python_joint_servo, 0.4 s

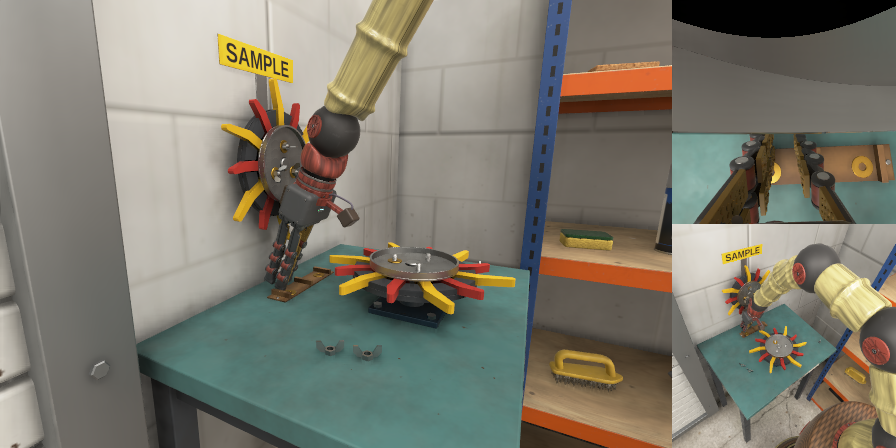R joints 15 41 37 66 17 13 -25, 773 -175 30, 39 -4 -92, -10 -100 0, 22. Torso joints 317. Base. Camera 430 372 260, 39 -90 -21, -92 -39 0
arm.servo_j([0.255, 0.720, 0.643, 1.158, 0.290, 0.223, -0.430])
arm.gripper.move(0.022)
torso.move(0.317)
base.move(0.000, 0.000, 0.000)

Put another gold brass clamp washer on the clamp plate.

arm.servo_j([0.260, 0.672, 0.690, 1.194, 0.338, 0.196, -0.484])
